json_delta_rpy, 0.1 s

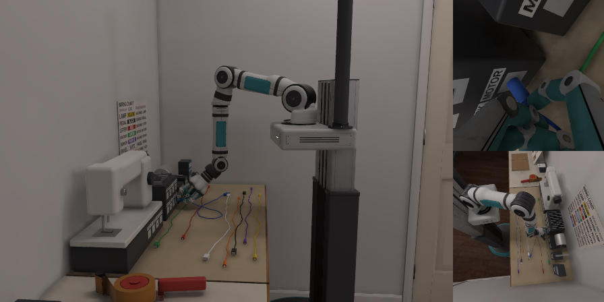R 572 -179 36, 72 11 -68, -64 49 -59, 18, tips 0 20 120, 9 0 132, -15 -14 90, -7 7 131, -27 -9 146. Base. Camera 384 1657 561, -1 -99 -15, -100 1 0

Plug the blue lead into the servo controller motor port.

{"arm": {"position": {"x": -1.1, "y": 0.3, "z": 0.2}, "grip": 0.13, "index": {"index_x": 2.9, "index_y": -0.1, "index_z": 2.0}, "ring": {"ring_x": -1.7, "ring_y": 2.4, "ring_z": 2.2}}}
